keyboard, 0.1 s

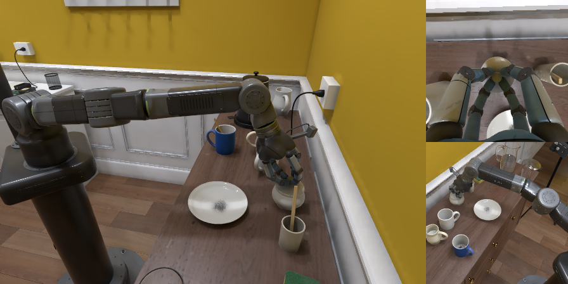R 205 406 515, 45 89 -9, -77 33 -54, 18, tips 0 -19 147, 19 0 147, 1 15 146, -15 -1 146. Camera 500, 0 50 87, 100 0 0

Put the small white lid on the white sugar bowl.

> z4 thumb 0 -3 0 index 2 0 0 middle 0 2 0 ring -3 -1 0
